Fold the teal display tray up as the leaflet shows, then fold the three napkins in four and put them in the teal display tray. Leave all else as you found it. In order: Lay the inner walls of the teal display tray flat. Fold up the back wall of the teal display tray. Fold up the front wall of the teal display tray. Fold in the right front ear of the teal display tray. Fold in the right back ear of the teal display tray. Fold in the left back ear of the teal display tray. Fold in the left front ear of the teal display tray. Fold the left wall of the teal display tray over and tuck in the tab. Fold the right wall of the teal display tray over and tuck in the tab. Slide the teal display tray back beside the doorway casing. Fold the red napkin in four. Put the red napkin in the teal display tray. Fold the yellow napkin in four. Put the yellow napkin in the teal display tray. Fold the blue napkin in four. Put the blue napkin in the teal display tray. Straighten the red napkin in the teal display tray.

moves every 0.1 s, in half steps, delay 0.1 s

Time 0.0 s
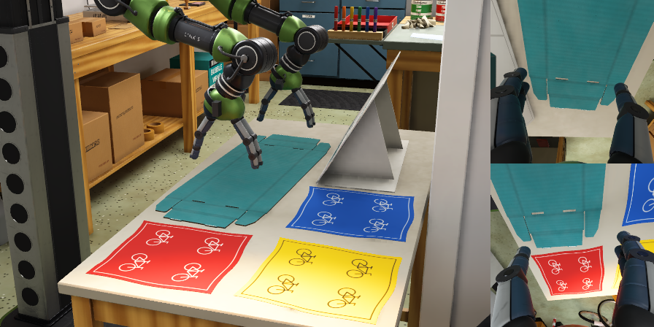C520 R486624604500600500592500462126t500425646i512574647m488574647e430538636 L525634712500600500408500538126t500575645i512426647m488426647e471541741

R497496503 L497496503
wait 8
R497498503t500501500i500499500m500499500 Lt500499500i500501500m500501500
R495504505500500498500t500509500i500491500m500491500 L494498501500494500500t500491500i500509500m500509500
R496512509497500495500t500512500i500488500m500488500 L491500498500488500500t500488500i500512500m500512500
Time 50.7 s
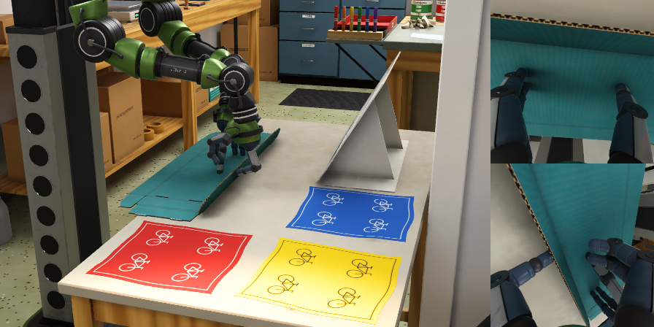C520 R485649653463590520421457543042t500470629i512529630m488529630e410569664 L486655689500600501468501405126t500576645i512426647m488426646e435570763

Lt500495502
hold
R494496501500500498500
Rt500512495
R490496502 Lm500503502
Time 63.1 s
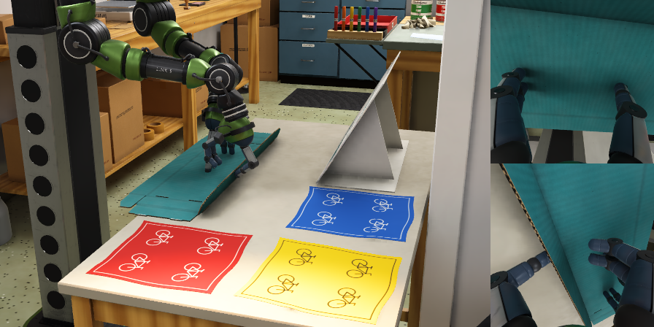C520 R483650653475596514416471546047t500466630i512529630m488529630e399571666 L478655691500600500467500405126t500575646i512424646m488424646e430571768

R467498510497500496500t500505499 Li500505502m500504502
R467504510497500494500t500506498 Lm500505502
R467508510t500508498
R469514510497502496500 Li500505502
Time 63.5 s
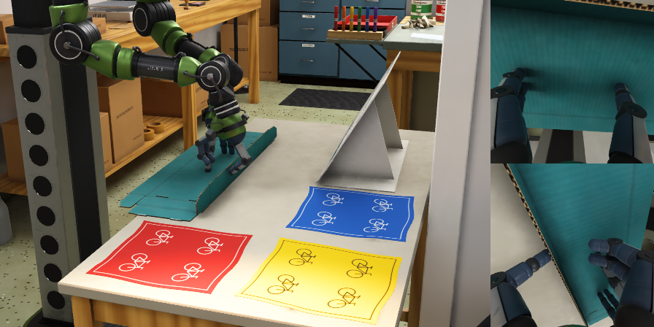C520 R479649655477597512415474546049t500464631i512529630m488529630e393571667 L478655691500600500467500406126t500575646i512425646m488425646e430571768

R469516510t500510497 Li500506502m500505502
R469520510t500511497 L498524502
R471520507 Lt500499499m500506502
R471524507t500512497
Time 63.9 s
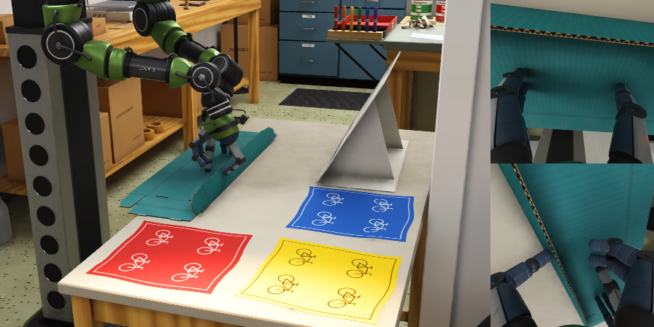C520 R476650656480597511415477547048t500464630i512529630m488529630e389571667 L478655691500600500467500406126t500575646i512425646m488425646e430571768

R471526507t500513497 Li500506503
R471526509t500513497
R475526507t500514497 Lt500499501i500507503m500507503
R475526507503500506500t500514498 Lt500499502
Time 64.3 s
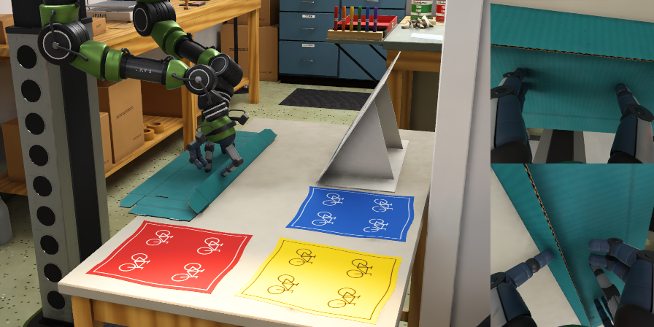C520 R475652656481598510415479547047t500465629i512529630m488529630e387571668 L478655691500600501467501406126t500576644i512425646m488425646e430571768

Rt500515498
Lt500498502
Rt500515498 Li500507503
Rt500515498 Lm500507503
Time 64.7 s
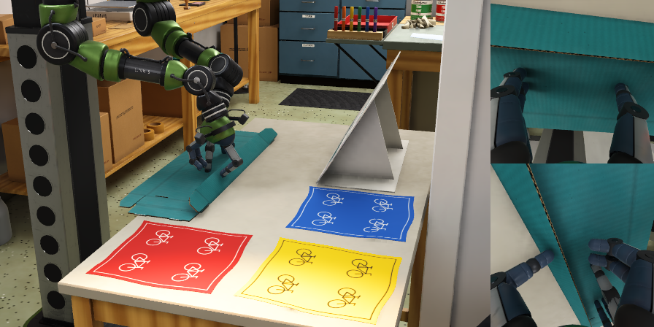C520 R475652656483598510414480547046t500467629i512529630m488529630e387571668 L478655691500600501467501406126t500576646i512425647m488425646e430571768

R473522509t500516498 Li500508503
hold
R475516507t500516498
R479510506
R484504503t500517497
